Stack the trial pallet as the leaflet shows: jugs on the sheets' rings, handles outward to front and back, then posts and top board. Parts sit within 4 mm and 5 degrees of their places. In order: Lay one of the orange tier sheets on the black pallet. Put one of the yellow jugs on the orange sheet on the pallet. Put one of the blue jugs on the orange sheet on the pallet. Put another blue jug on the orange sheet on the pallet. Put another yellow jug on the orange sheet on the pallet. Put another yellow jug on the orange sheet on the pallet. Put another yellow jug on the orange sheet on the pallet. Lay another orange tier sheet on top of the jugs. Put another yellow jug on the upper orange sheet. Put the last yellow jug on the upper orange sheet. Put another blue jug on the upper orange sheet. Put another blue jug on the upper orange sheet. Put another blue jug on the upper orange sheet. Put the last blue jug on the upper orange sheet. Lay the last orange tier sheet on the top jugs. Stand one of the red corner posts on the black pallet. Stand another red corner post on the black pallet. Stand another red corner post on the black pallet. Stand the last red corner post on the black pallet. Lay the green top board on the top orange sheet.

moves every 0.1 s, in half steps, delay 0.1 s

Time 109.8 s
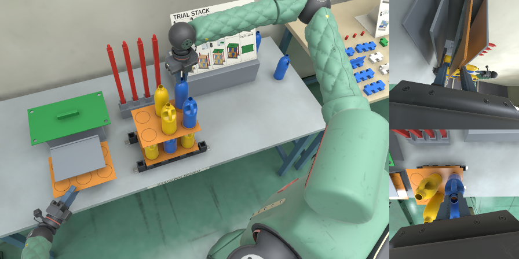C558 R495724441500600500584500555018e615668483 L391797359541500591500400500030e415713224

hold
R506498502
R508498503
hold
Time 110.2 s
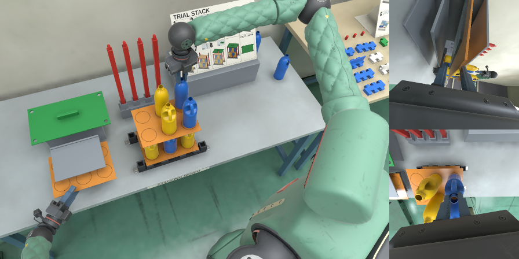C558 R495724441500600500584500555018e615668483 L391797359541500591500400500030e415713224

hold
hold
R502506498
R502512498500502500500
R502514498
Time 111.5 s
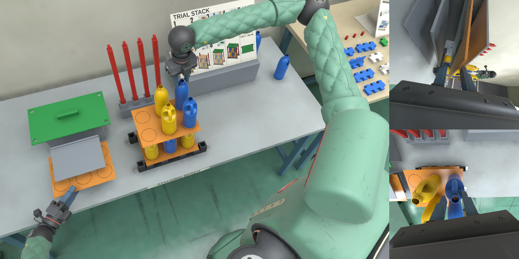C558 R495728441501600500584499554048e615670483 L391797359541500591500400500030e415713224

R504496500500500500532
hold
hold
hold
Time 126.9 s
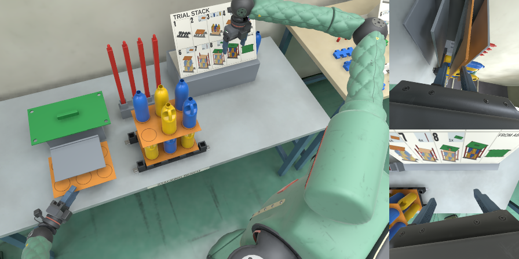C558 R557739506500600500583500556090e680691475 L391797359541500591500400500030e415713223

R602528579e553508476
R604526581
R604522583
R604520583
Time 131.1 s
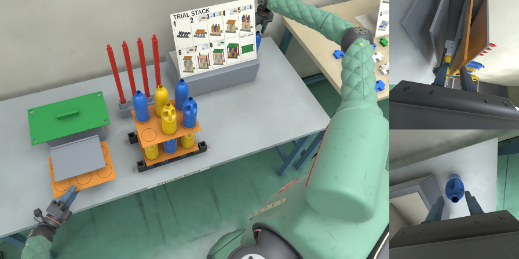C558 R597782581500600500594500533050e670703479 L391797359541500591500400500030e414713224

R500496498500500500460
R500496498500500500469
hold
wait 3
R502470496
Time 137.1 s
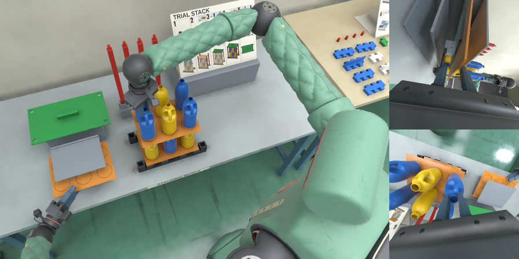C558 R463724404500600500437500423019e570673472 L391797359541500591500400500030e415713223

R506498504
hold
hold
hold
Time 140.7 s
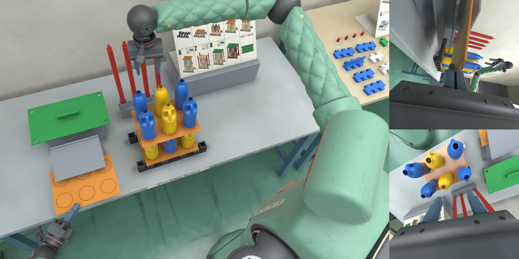C558 R466702438500600500400500497059e588661476 L401792334540500592500400500002e426707196

R515480599500572500500e518492503 L551490400
R513482597500574500500e512494501 L545478431
R508482596502576500500 L540452465
R504484594502576500500 L534422498
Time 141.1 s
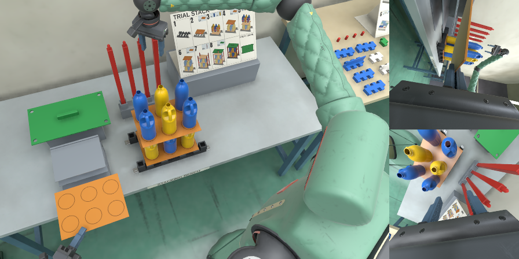C558 R469699456500600499410501543059e593659477 L410790316540500592500400500002e434704184

R502496588502574500500 L527398520
R499512580502570500500 L522382535
R496538566502558502500 L517374543
R497570548500542502500e484530505 L515368549
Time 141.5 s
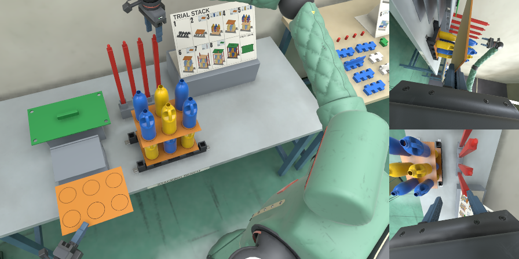C558 R468699475501600500445501584059e595659477 L416771319541501591500400501002e442701174

R500588528500524500500 L515376551
R501586512 L518374557
R502572502 L522378565
R504552498 L529384572
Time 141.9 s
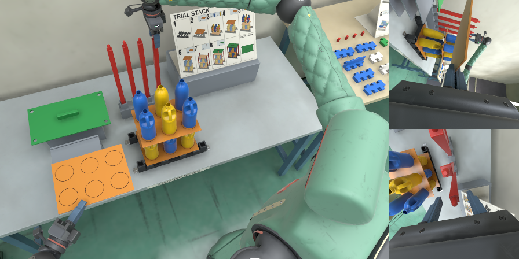C558 R467715483501600500465501593059e595665479 L419745330541501591500400501002e444698171

R504530500 L537394578
L548406585
Re484508497 L560422590e448486566
R504496498 L573436597e441484578
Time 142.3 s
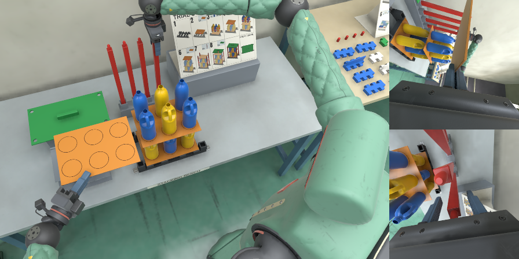C558 R467723483500600500464500593059e595669480 L426723347541501591500400501002e439697177

L585450601e440482588
L593470600
L597484596
L600494594
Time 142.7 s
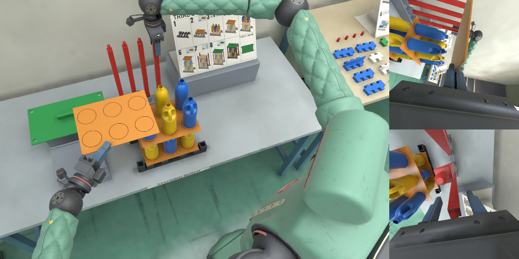C558 R467723483500600500464500593059e595669480 L442713368541500591500400500002e428693192

L602502591
L600510588
L598516584
L583520573
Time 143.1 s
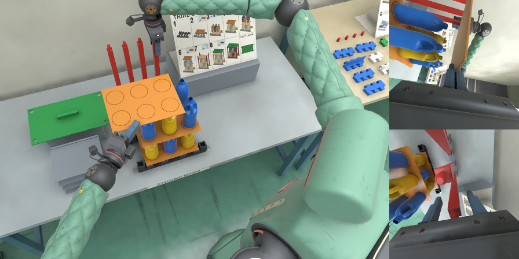C558 R467723483500600500464500593059e595669480 L463713388541500591500400501002e417699214

L570522559
L545524537500500500500
L525520518
hold
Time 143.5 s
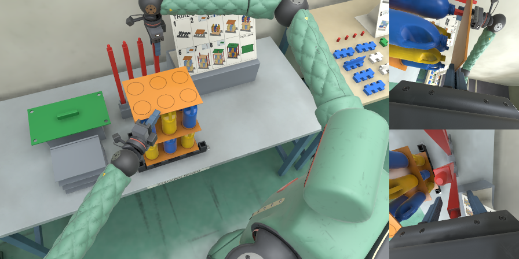C558 R467723483500600500464500593059e595669480 L476718400541501591500400501002e413715231

hold
hold
hold
hold
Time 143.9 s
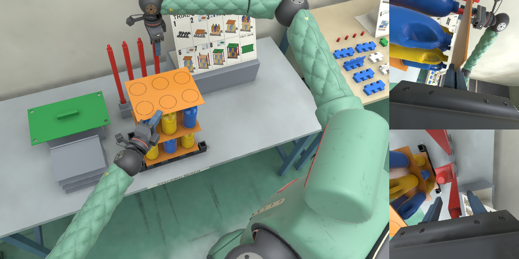C558 R467723482500600500464500593059e595669480 L477720401541501591500400501002e413717232

L502508502
L502516502
L502516502502498500500
L504512500
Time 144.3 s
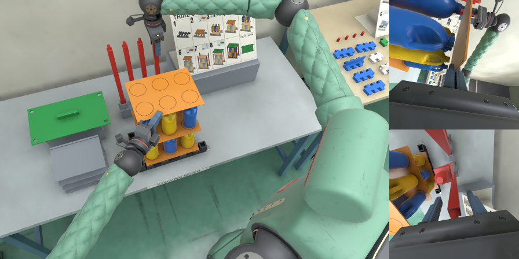C558 R467723483500600500464500593059e595669480 L477722401541501591500400501002e413718232

L504506500
L504500500500500500500
hold
hold
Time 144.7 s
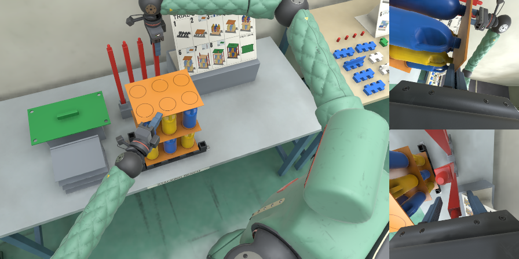C558 R467723482500600500464500593059e595669480 L477724401540500592500400500002e414722232

R504498500500502500460 L504498500500500500540
R502498500500502500460 L502498500500500500540
R502498500500500502460 L502498500500500500540
R504496500500500502466 L504498500500500500540
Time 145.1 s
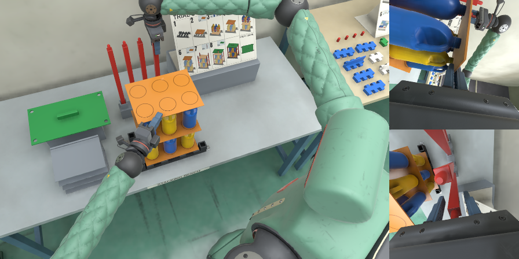C558 R467723483500600500465500594034e595669480 L477724401540500592500400500015e414722232

R504496500500500500500 L504496500500500500524
L504496500
hold
R504498500
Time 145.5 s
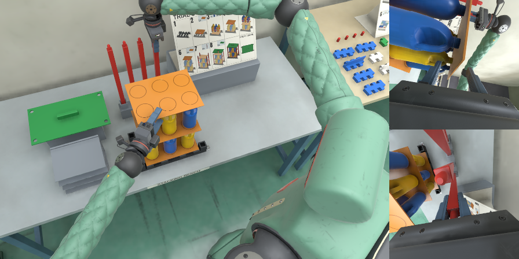C558 R467723483500600500465500594020e595669480 L477724401540500592499400500060e414721232

L499498492
L492498474
R504486500 L481496451502502502500
R504468498 L469494428502504504500
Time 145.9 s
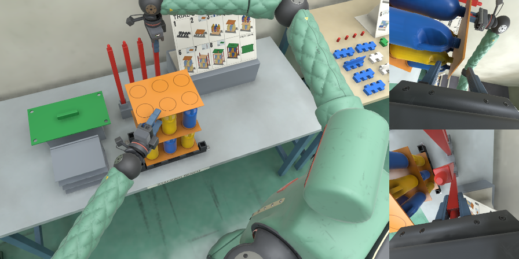C558 R467723483500600500465500594019e595669480 L476724399540500592499400500060e414720229

R504454498 L459488427507508508500
R506450498e481480491 L456480449513518513500
R508454501 L456476469517524517500e499448490
R524456498 L447470486522532523500
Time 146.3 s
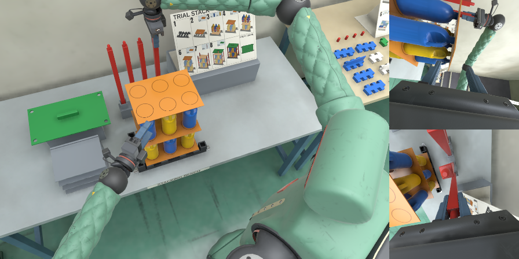C558 R468716482500600500465500594019e595665479 L468722386546497589505400495060e417706215

R553460486 L436462502528544530500
R586464474 L429450523533554538500
R616476460 L431450543531554542500
R625490444 L438452558527552544500
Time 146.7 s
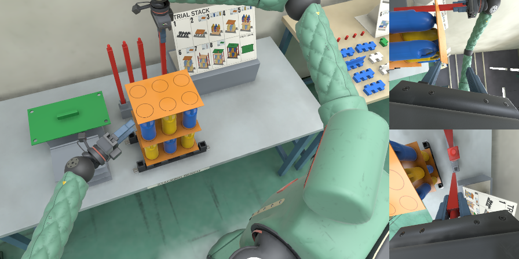C558 R480707479500600500465500594019e611662481 L452713386575495567522408468060e412697227

R621500428e591506508 L443456570523548549500
R609506417e576504503 L445462580518544553500e475448670
R600510405e566510502 L450468588514540557500e488436675
R591514394e554514502 L454470595512538561500
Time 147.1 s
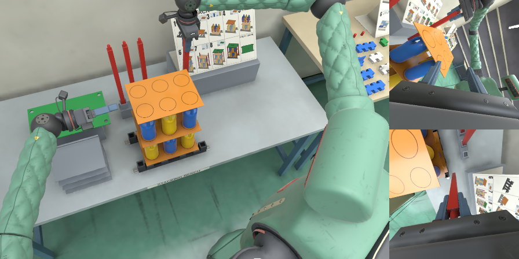C558 R502708466500600501465499594019e627662482 L440707399590513542536423447060e408690250

R581518390e540512501 L462478597508534562500
R570524381e522508501 L463478603506534566500
R558534376e502506502 L465482605505532568500
R536540381e474506504 L469484606503528568500
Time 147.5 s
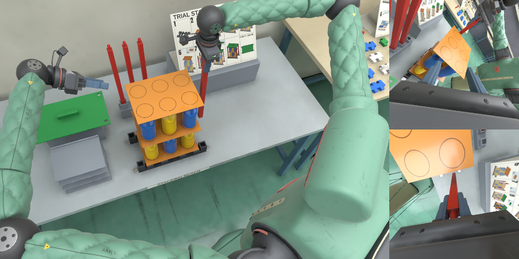C558 R519712443500600501465499594019e639663482 L430702419584551520549447431060e410674283

R511548389e448508505 L471486610501526570500
R492550414e438512506 L475488608501526570500
R486540447 L483490609501526572500
R490526471 L495496609501528570500
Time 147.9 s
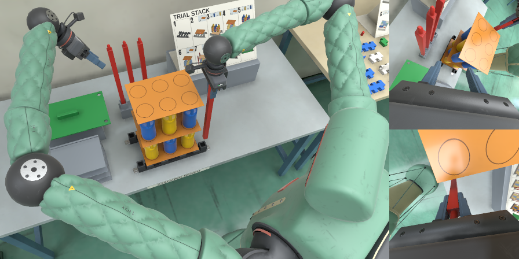C558 R523722422500600500465500594019e633664483 L423700441553585506554472421060e422658313

R497510488 L511508602502530564500
L522526583502530554500
L526548558503526540500
L522570533502518524500
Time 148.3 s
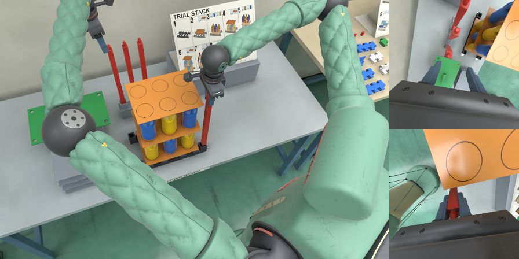C558 R522726419500600500465500594019e629665483 L423702462511599499543495410060e438648336

L511582513503510510500
L504580504
L502558498
L506534498
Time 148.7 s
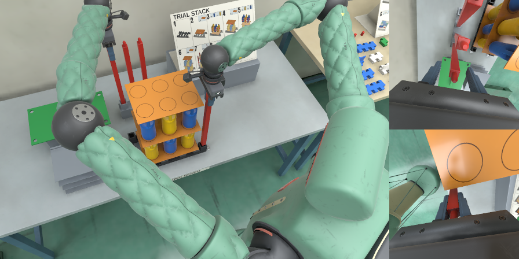C558 R521726418500600500465500594019e628664483 L425718467500600500536500407060e438653340

L506510498
hold
hold
hold
